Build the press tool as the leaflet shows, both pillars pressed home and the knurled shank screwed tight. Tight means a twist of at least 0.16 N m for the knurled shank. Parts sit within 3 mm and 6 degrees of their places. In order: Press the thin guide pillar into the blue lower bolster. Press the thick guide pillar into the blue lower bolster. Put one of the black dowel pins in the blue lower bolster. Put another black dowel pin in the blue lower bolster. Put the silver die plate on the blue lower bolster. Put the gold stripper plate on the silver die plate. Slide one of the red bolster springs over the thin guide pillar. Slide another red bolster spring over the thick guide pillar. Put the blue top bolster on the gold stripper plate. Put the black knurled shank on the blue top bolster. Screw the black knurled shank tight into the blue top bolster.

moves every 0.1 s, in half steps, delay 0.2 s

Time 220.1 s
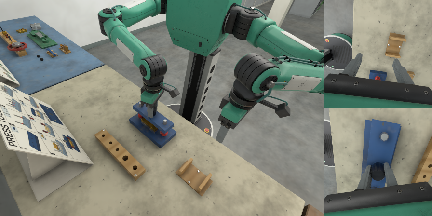C545 R495634375501600499459500409028e445573455 L553609333500600500431500427072e637574369

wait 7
R499498502
hold
hold
hold
hold
hold
R498498504500518500500
R498498504500550500500
R498498504500572500500
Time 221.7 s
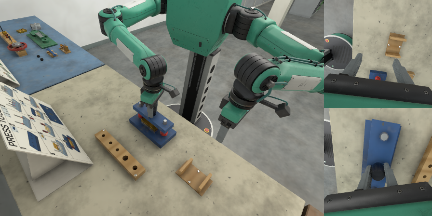C545 R495634375501600500458500409028e445573455 L553609333500600500431500427072e637574369

R501498503500568500500
R501498503500546500506
R500498504500532500500
R501498503500492500500
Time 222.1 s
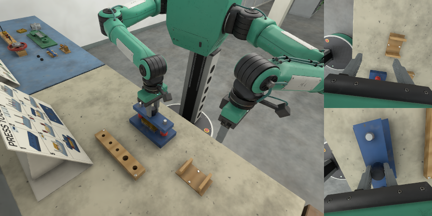C545 R495634375501600499422500437028e445573455 L553609333500600500431500427072e637574369

hold
hold
hold
hold
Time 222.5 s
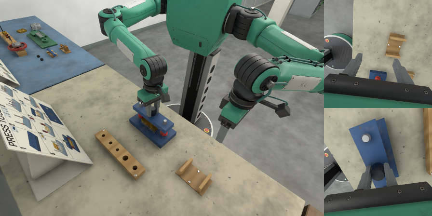C545 R495634375501600500422500437028e445573455 L553609333500600500431500427072e637574369

R501498503500500500516
hold
R498498504
hold
hold
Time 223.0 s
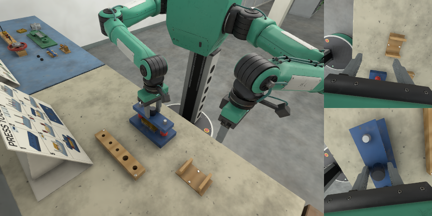C545 R495634375500600500422500438044e445573455 L553609333500600500431500427072e637574369

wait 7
R501498503500498500500
hold
R500498504500498500500
hold
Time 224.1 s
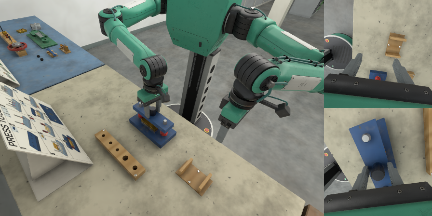C545 R495634375501600500423500437044e445573455 L553609333500600500431500427072e637574369

hold
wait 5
R498498504498500499496
hold
R499498502500500500496
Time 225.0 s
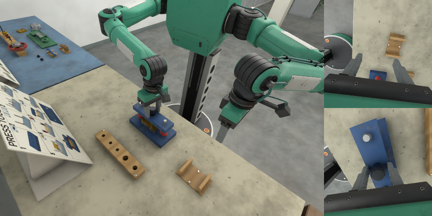C545 R495634375501600500423500436039e445573455 L553609333500600500431500427072e637574369

R501498503
R501498503500500500496
hold
R498498504500500500496
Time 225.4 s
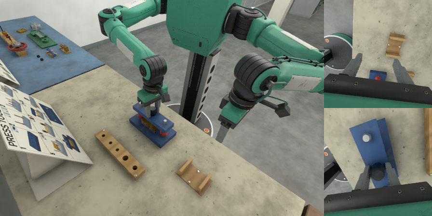C545 R495634375501600500423500436031e445573455 L553609333500600500431500427072e637574369

hold
R498498504500500500496
hold
hold
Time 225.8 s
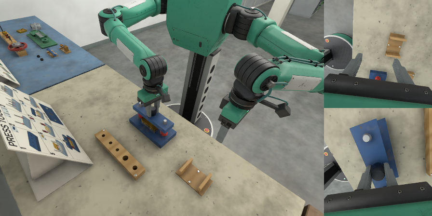C545 R495634375501600500423500436028e445573455 L553609333500600500431500427072e637574369

hold
hold
hold
R500498504
hold
hold
hold
hold
hold
hold
R501498503
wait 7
R501498503500502500500
R501498503500510500500
R499498502500518500500
R498498504500522500500
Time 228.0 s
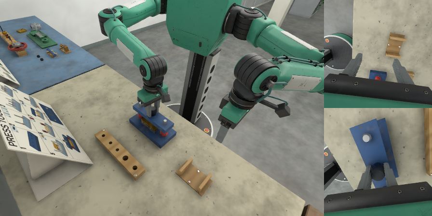C545 R495634375501600500422500437028e445573455 L553609333500600500431500427072e637574369

R500498504500524500500
R500498504500494500500
R501498503
hold
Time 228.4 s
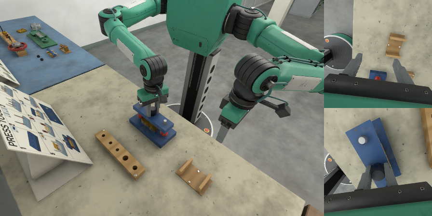C545 R495634375500600500415500448028e445573455 L553609333500600500431500427072e637574369

hold
hold
R501498503500498500516
hold
hold
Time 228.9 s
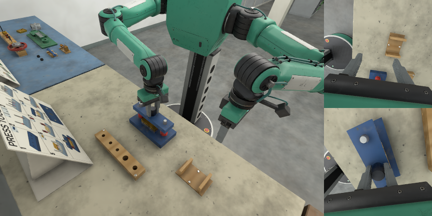C545 R495634375500600500418500442034e446573455 L553609333500600500431500427072e637574369

R498498504
hold
hold
hold
hold
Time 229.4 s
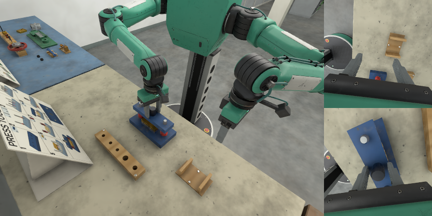C545 R495634375500600500419500442044e446573455 L553609333500600500431500427072e637574369

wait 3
R501488503
R501478503
R500466504
R498456504500500500506
R498442504
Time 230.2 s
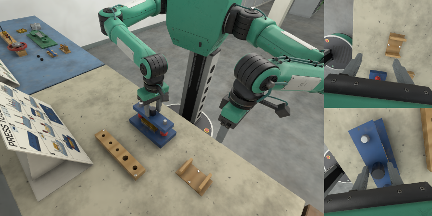C545 R495632375500600500419500442044e445571455 L553609333500600500431500427072e637574369

R496434507
R486432524
R473436545500500500507
R459454562
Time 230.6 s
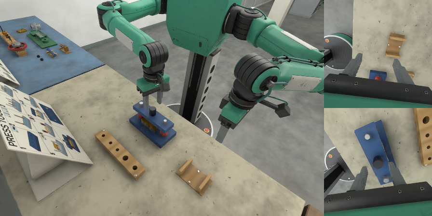C545 R494619376500600500419500442050e443564456 L553609333500600500431500427072e637574369

R451476574500500500505
R449488577
R450488576500500500506
R452488577
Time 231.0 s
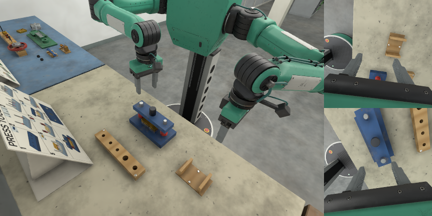C545 R485611390500600499419500442062e430561468 L553609333500600500431500427072e637574369

R451490578503500499505
R449490577
R450490576500500500505
R450490576
